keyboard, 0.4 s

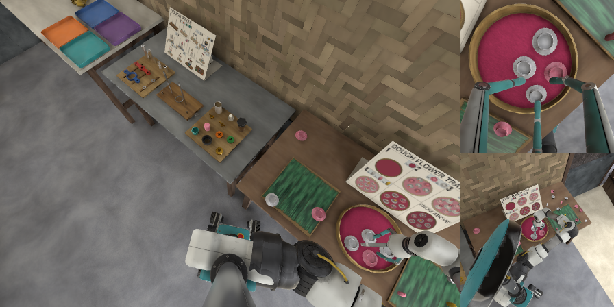R 625 995 -14, -1 100 0, -55 0 -84, 61, tips 0 -37 199, 32 18 199, -32 19 199. Base. Camera 1076, -1 92 40, 100 1 0

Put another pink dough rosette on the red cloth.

> a32 r1 w90
